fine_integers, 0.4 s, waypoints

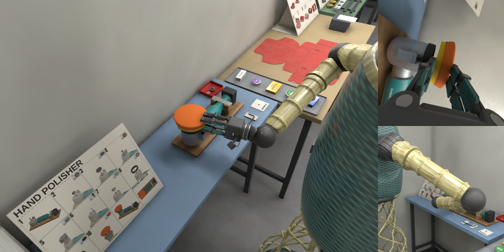R 607 -141 150, 97 23 0, 0 0 100, 35. Base. Camera 162 527 929, 44 -55 -71, -80 -59 -4
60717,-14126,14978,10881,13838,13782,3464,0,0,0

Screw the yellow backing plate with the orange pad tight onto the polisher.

60562,-13559,14955,11276,13318,13271,0,-2,-2,-2
